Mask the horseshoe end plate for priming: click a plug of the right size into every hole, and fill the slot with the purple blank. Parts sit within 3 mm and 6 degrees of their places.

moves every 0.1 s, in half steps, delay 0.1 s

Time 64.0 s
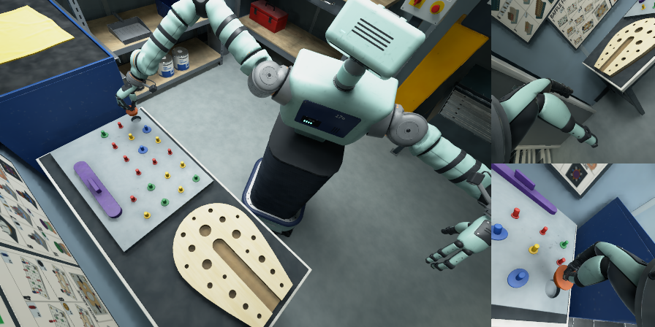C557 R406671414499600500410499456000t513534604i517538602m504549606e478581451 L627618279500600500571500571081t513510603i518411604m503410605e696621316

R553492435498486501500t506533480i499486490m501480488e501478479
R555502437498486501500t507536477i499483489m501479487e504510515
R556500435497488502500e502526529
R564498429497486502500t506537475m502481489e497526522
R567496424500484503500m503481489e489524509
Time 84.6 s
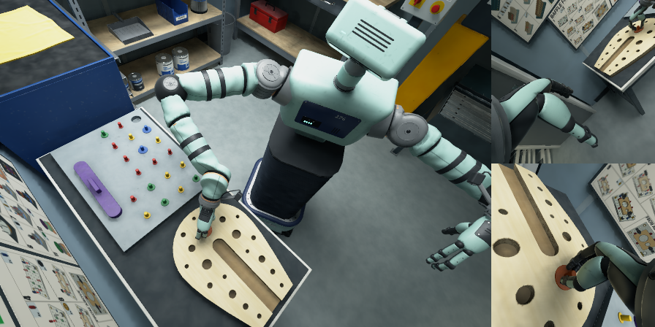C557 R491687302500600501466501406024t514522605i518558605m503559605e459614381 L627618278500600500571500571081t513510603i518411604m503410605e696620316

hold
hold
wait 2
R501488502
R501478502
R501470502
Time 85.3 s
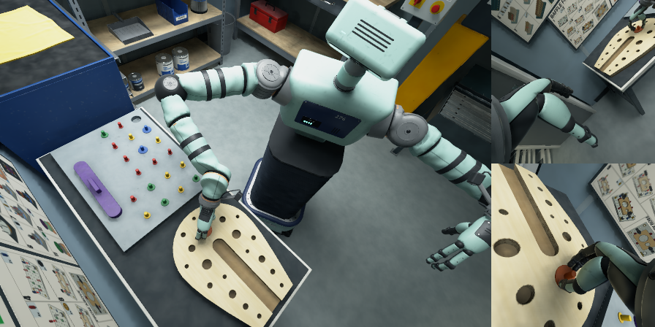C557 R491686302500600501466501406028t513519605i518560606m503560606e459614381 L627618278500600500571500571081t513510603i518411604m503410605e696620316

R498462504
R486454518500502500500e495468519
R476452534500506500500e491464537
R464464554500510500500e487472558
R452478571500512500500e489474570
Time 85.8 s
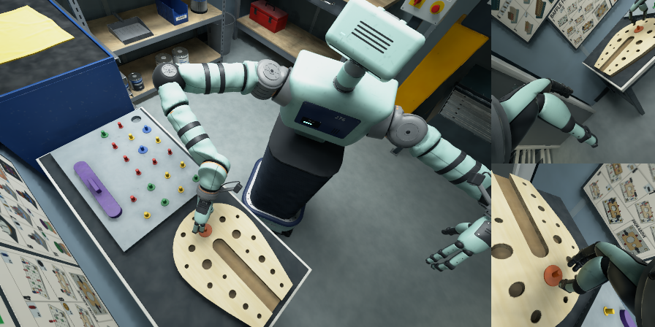C557 R488676306500600500464500407028t513519605i518560606m503560606e458607387 L627618278500600500571500571081t513510603i518411604m503410605e696621316

R445494579500514500500
R443498580500516500500
R443500583502516499500
R444500585502514499500
R443500583501514502500
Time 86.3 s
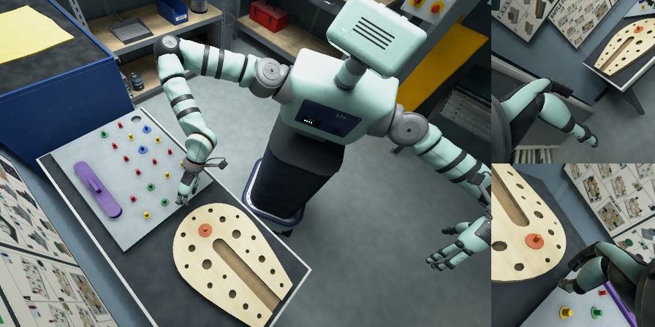C557 R474674327500600500452500412028t513519605i518560606m503560606e456600410 L627618278500600500571500571081t513510603i518411604m503410605e696621316

R443498580501516502500
R445498576500516500500
R448498576502514499500
R447496578502514499500
R442496579501516502500e533478558
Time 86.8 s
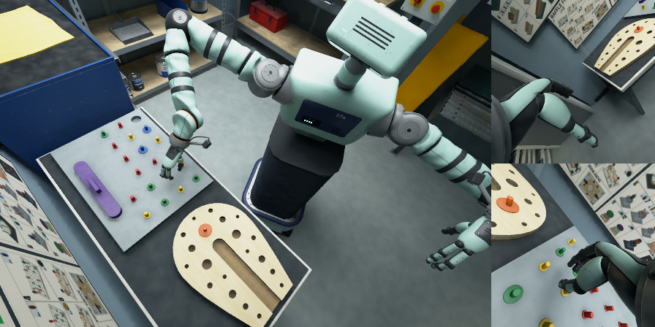C557 R458674349500600500440500420028t513519605i518560606m503560606e462592431 L627618278500600500571500571081t513510603i518411604m503410605e696621316

R442496581501516502500e532482554
R443496580500514500500
R442496584500514500500
R440498588500516500500
R441496587500516500500
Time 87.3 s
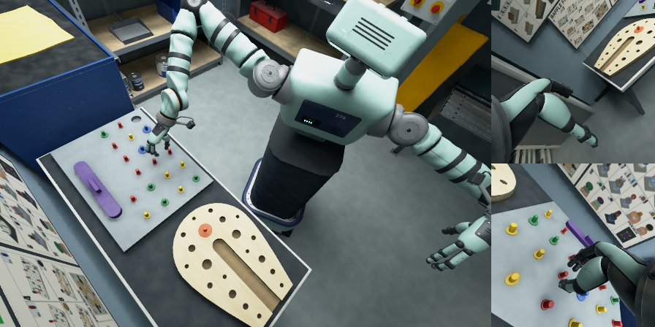C557 R441674373500600500428500430028t513519605i518560606m503560606e474584447 L627618279500600500571500571081t513510603i518411604m503410605e696621316

R444496585503514500500
R443496580501514502500
R443498576500516500500
R447504572500514500500
R455508566501512502500
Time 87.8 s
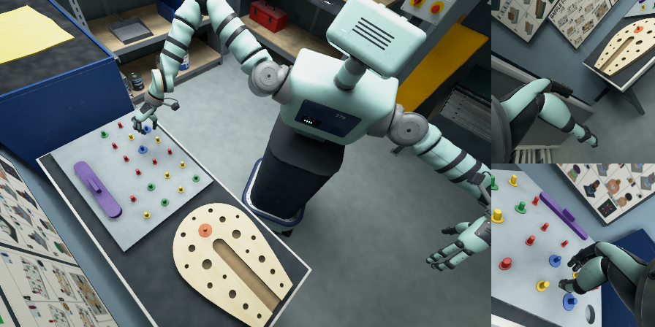C557 R426674393501600500420500440028t513519605i518560606m503560606e478579449 L627618278500600500571500571081t513510603i518411604m503410605e696621316

R467518552501510502500
R478526533501506502500
R491526517
R498522507500502500500
R501510502
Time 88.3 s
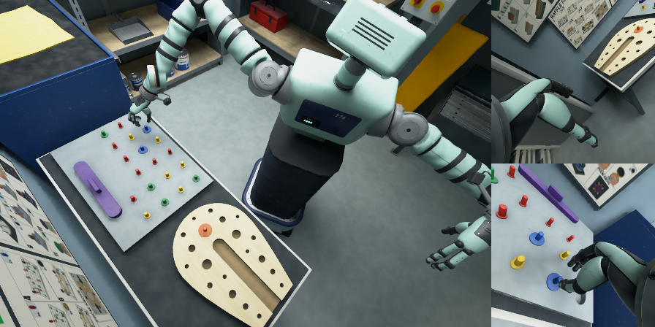C557 R418681405500600500416500446028t513519605i518560606m503560606e476584450 L627618278500600500571500571081t513510603i518411604m503410605e696621316

hold
hold
hold
R501498502
hold
R502502503
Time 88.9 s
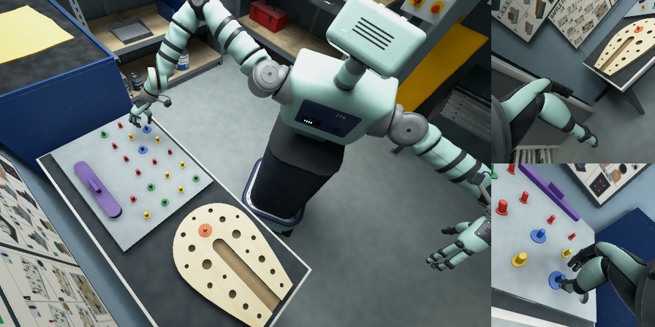C557 R418682405500600500416500446028t513519605i518560606m503560606e476584450 L627618278500600500571500571081t513510603i518411604m503410605e696621316

R504508505
R502514506
R502516506
R501516504
R501516502
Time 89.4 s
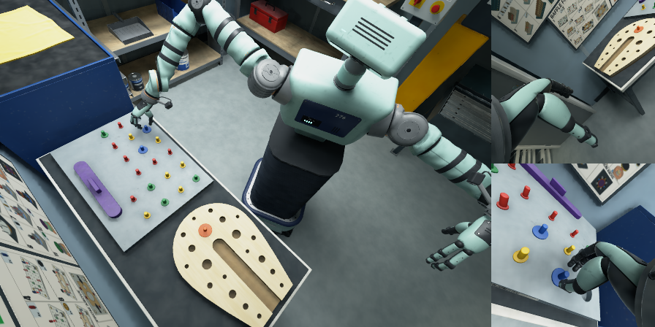C557 R418685406500600500416500446028t513519605i518560606m503560606e475588452 L627618278500600500571500571081t513510603i518411604m503410605e696621316

R503512500
R503506500
R503502500
hold
hold
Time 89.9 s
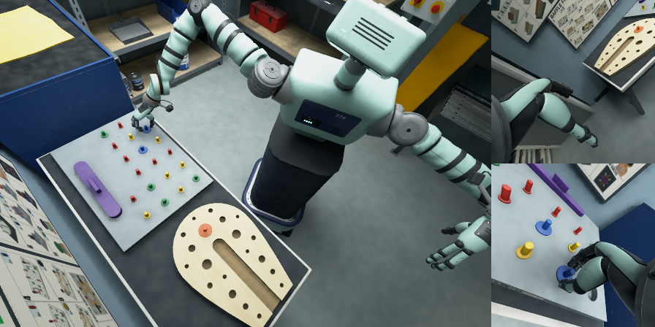C557 R418689406500600500416500446028t513519605i518560606m503560606e474591453 L627618278500600500571500571081t513510603i518411604m503410605e696621316

Rt500504500i500496500m501496500
Rt500506500i500494500m501494500
R501496502t500506500i500494500m500494500
Rt500505500i500494500m500494500
Rt500505500i500494500m500494500
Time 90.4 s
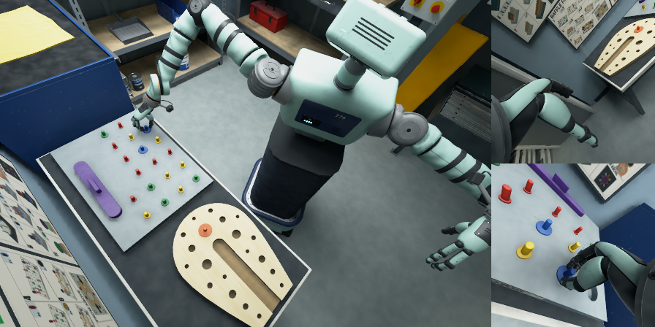C557 R418689406500600500416500446017t513525605i518554606m504554606e474591453 L627618278500600500571500571081t513510603i518411604m503410605e696621316

Rt500505500i500494500m500494500
Rt500505500i500493500m500494500
Ri500496500m500494500
Rt500500499i500499499m500494499
Rt500505498i500494498m500499499
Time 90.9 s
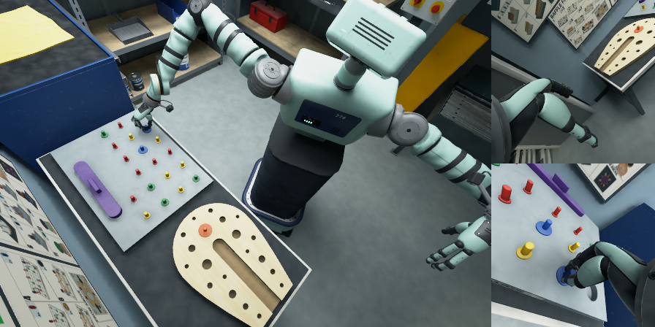C557 R418688406500600500416500446006t513529605i518548606m503546606e474591453 L627618278500600500571500571081t513510603i518411604m503410605e696621316

Rt500510497i500492497m500498498
Rt500509498m500500499
Ri499494498m500499499
Rm500498499
hold
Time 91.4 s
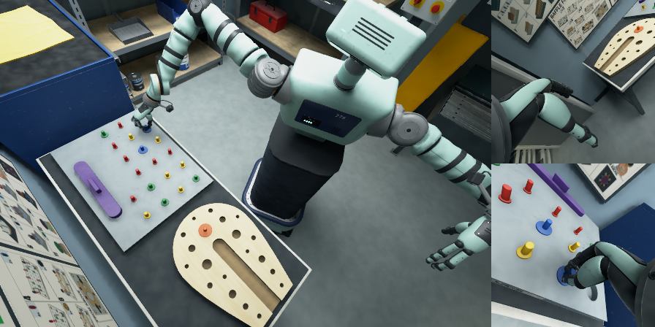C557 R418689406500600500416500446004t512530605i518547606m503547606e474591453 L627618278500600500571500571081t513510603i518411604m503410605e696621316

R501494502t501508498i499493498
R503486500
R503482500
R501482502
R500476503t502508497
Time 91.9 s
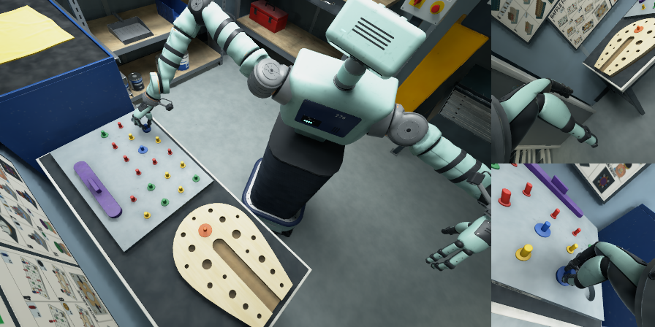C557 R419686406500600500416500446004t512530605i518547606m503547606e475589452 L627618278500600500571500571081t513510603i518411604m503410605e696621316

R498468501t502509497
R503458498500498500500m501497498
R511448491
R527448476500494500500i499492497
R547456456500488500500m500497499e521474501
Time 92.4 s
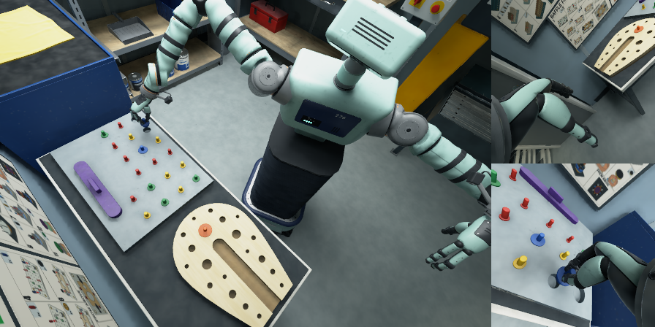C557 R420676405500600500416500445004t513530605i518547606m504547605e478580449 L627618278500600500571500571081t513510603i518411604m503410605e696621316

R561468439500486500500e517494512
R570482427500484500500
R572492423499484498500
R573498425499484498500
R570498427499482498500
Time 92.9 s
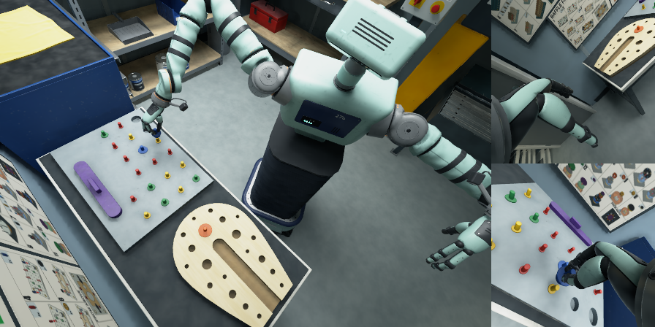C557 R439671384500600501426501433004t513530605i517547606m503546605e480579451 L627618278500600500571500571081t513510603i518411604m503410605e696621316

R568496428497482500500
R568496428500484500500
R570496427500484500500
R570498427499482498500
R570500427499482498500
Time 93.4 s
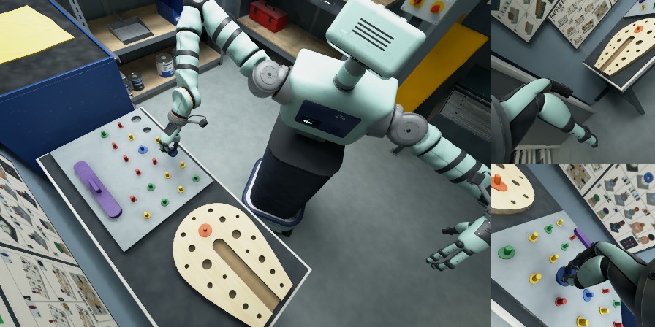C557 R456670365500600501436501423004t513530605i517547606m503546605e473583445 L627618278500600500571500571081t513510603i518411604m503410605e696621316

R570502430500482500500
R568502431498484501500
R568500428497484500500
R570500427499482498500
R569500426500482500500
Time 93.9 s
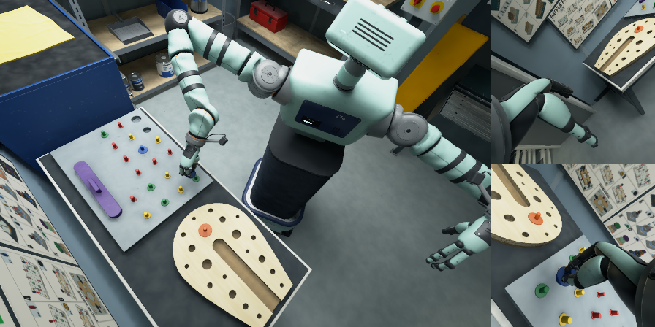C557 R475671345500600500450500413004t513530605i517547606m503546605e461593428 L627618278500600500571500571081t513510603i518411604m503410605e696621316

R569496426500484500500e478536400
R570492427499484498500e489528399
R570492427497484500500e496526398
R571498429498482501500
R570500427500482500500
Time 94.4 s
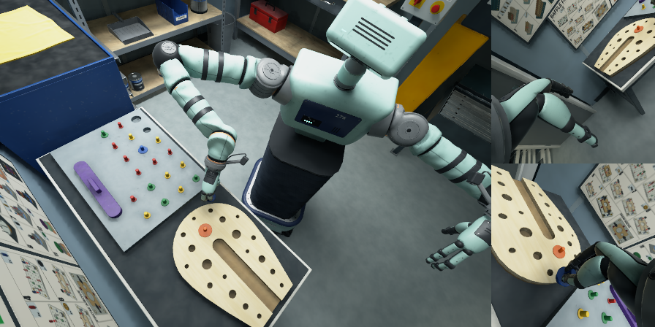C557 R494671324500600501464501407004t513530605i517547606m503546605e456602402 L627618279500600500571500571081t513510603i518411604m503410605e696621316

R570500430499484498500
R568500434497484500500
R561506442497484500500
R548518452499488498500
R532530467499492498500
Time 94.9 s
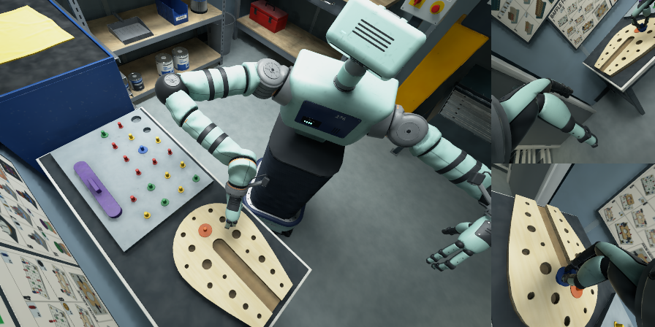C557 R513673305500600501479501402004t513530605i517547606m503546605e462609377 L627618278500600500571500571081t513510603i518411604m503410605e696620316

R518540484
R506536495497498500500
R500526500
R498514501
Rt500510497
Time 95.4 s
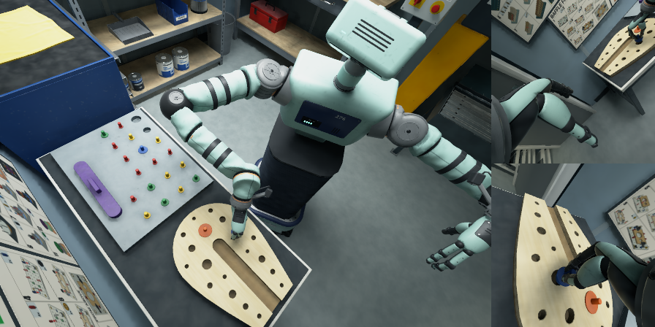C557 R516682301500600500482500402004t513530605i517546606m503546605e465617370 L627618278500600500571500571081t513510603i518411604m503410605e696620316

hold
hold
hold
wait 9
R503498500
R504498499
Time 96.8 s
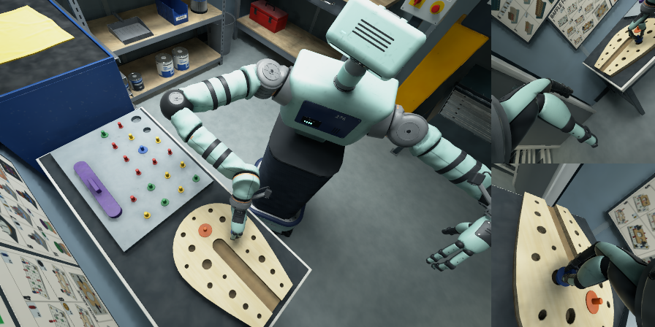C557 R516683301500600500482500402004t513530605i517546606m503546605e465617370 L627618278500600500571500571081t513510603i518411604m503410605e696620316

R504500499
R504502499
R503502500
R501504502
R501506502
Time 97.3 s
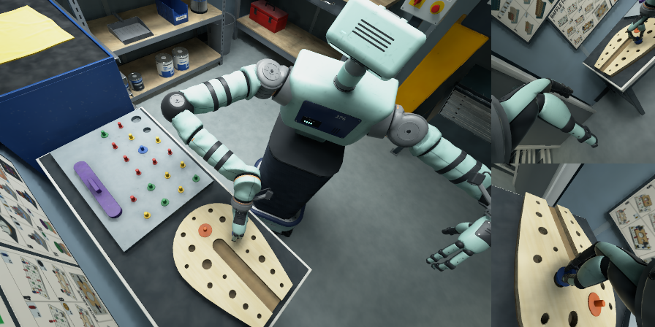C557 R517684300500600500482500402004t513530605i517546606m503546605e466618369 L627618278500600500571500571081t513510603i518411604m503410605e696620316

R500508500
R500510500e505502493
R501510502t501508497i500495498m500498499
R500510500t501509497i500495498
R498506501t502510497
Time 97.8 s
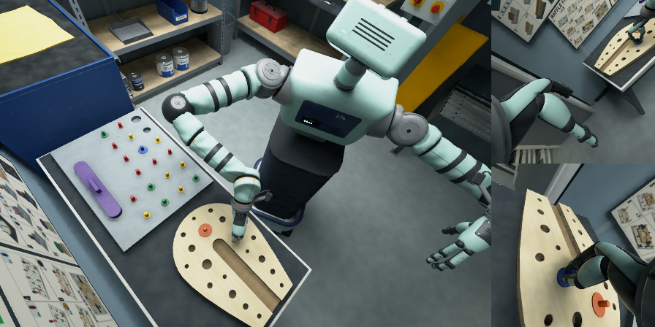C557 R517687300500600500482500402004t512530605i518546606m503546605e466620368 L627618278500600500571500571081t513510603i518411604m503410605e696621316

hold
hold
hold
hold
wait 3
R503504500
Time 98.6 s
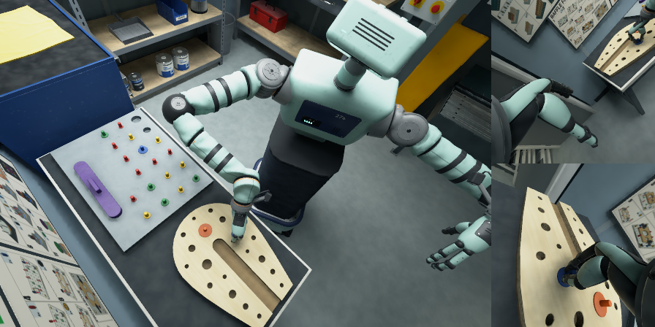C557 R517687300500600500482500402004t512529605i518545605m503546605e466620368 L627618278500600500571500571081t513510603i518411604m503410605e696621316

R503506500
R501506502
R501508502
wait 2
R500504500
R500500500
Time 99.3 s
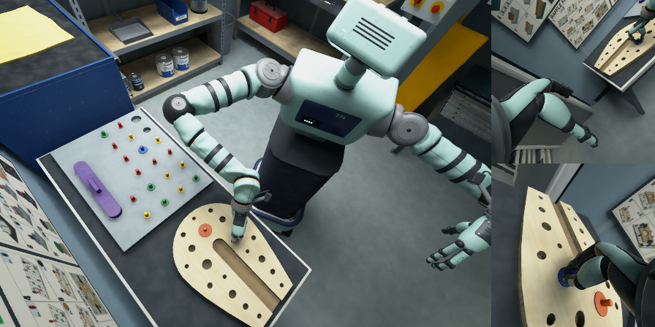C557 R517688300500600500482500402003t512530605i518544605m503547605e466620368 L627618279500600500571500571081t513510603i518411604m503410605e696621316

R500496500
R500492500
R500492500
Ri500498500m501497499
hold
hold
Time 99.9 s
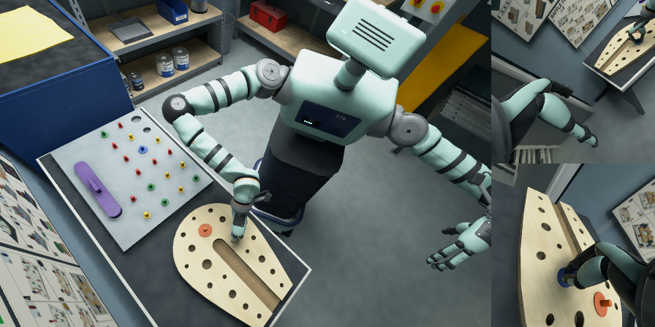C557 R517687300500600500482500402003t514530605i518544605m504547606e466620368 L627618278500600500571500571081t513510603i518411604m503410605e696620316

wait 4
Rt500511497m500496498
Rt500509497
Rt500503499i500499499m500499499
Rt500499500i500501500m500501500
Rt500499500i500502500m500502500
Rt500499500i500503500m500502500
Rt500498499i500503500m500503500
Rt500496499i500506500m500505500
Rt499490499i500512500m500510500
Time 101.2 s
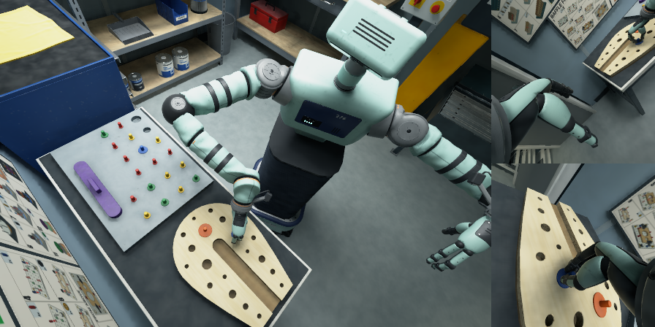C557 R517687300500600500482500402010t514526605i518547605m504550606e466620368 L627618278500600500571500571081t513510603i518411604m503410605e696620316

Rt499492500i500512500
Rt499495500
Rt500499500
hold
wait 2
R500488503
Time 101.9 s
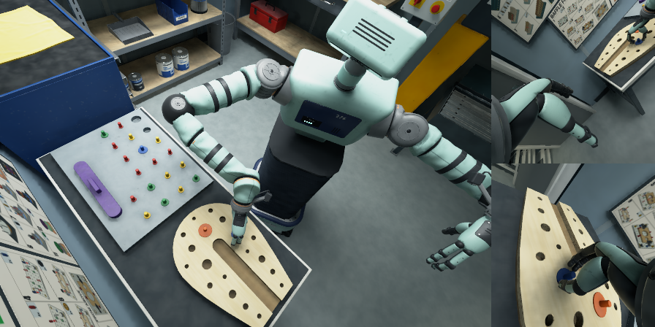C557 R517687300500600500482500402028t513519604i518560605m504560606e466620368 L627618278500600500571500571081t513510603i518411604m503410605e696620316

R500478503
R500468503
R498460507
R487454516500502500500
R471454525500506500500
